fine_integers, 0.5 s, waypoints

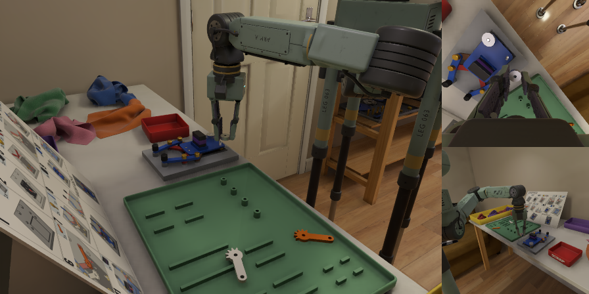R 513 -226 85, 0 -1 -100, -48 87 -1, 22. Camera 1118 265 436, -68 -57 -45, -64 76 1
51343,-22590,8458,7858,-30380,97,2238

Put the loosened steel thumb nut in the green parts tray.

53717,-17337,8299,-8624,-30170,6,1664
